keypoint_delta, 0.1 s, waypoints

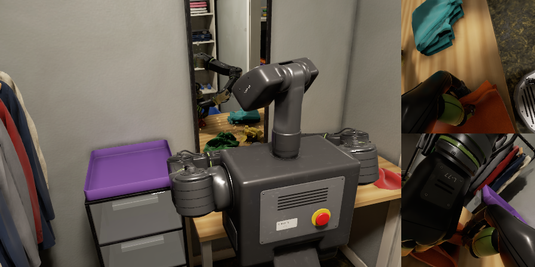R 152 708 1107, -36 93 -13, -87 -38 -31, 1, tips 16 42 122, 21 59 125, 4 58 125, -12 54 122, -27 55 109. L 208 745 1007, -29 93 -24, -72 -38 -58, 4, tips 16 -39 123, 21 -56 124, 4 -58 124, -13 -55 122, -28 -57 109. Base. Camera 1580, -2 40 92, 100 6 0

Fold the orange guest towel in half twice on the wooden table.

R500500500496498499504502501t501510496i500491497m500496498r500500500l500500500 L500500500503502502497498497t503473487i499516494m501507497r501502500l500500500 B500500500
